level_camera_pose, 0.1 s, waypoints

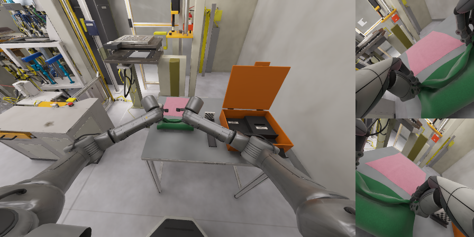R 80 579 594, 0 100 2, 8 -2 100, 0, tips 18 47 132, 25 60 135, 7 60 134, -11 56 131. L -119 583 604, 0 100 1, -9 1 -100, 0, tips 17 -42 133, 25 -55 136, 7 -52 136, -11 -51 131. Base. Camera 1449, 0 70 71, 100 0 0
R520645398500600502508498600000t500500500i500500500m500500500r500500500 L470646401500600501491501400000t500500500i500500500m500500500r500500500 B500500500

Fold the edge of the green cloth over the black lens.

R520650398500600502508498600000t500510496i498491496m500496498 L470651400500600502491502400000t501487495i496513495m500505497 B499500500
